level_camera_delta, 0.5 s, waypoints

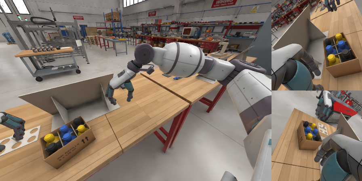R -75 311 366, 0 100 0, -97 0 -23, 54, tips 22 21 153, 30 95 154, 6 95 154. L -471 343 170, 1 100 1, -43 2 -90, 25, tips 22 -35 153, 30 -80 155, 6 -81 155. Base. Head -34 34. Camera 1346, 0 57 82, 100 0 0

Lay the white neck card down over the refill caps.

R500500500500500500501t500500500i500500500m500500500 L412520532502537499498t499498500i500502500m500502500 B500500500
